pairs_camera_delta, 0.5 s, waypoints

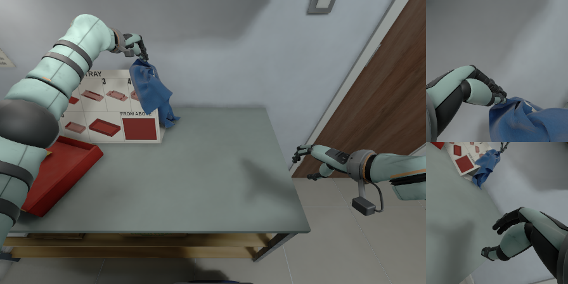R 242 68 433, -12 49 86, -48 -79 39, 39, tips 13 14 105, 18 65 105, 4 66 105. L -252 -312 603, 13 29 95, -25 94 -25, 0, tips 12 -34 106, 18 -40 105, 2 -43 107. Base. Head 0 36. Camera 1314, 0 -68 -73

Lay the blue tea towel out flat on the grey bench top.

R: position x=+0 y=+0 z=+0 grip=+1 thumb thumb_x=+0 thumb_y=+0 thumb_z=+0 index index_x=+0 index_y=+0 index_z=+0 middle middle_x=+0 middle_y=+0 middle_z=+0 | L: position x=+0 y=+0 z=+0 grip=+19 thumb thumb_x=+1 thumb_y=+10 thumb_z=-2 index index_x=+0 index_y=-15 index_z=+0 middle middle_x=+1 middle_y=-10 middle_z=-1 | base forward=+0 left=+0 turn_left=+0.0 | head pan=+0.1 tilt=+0.1
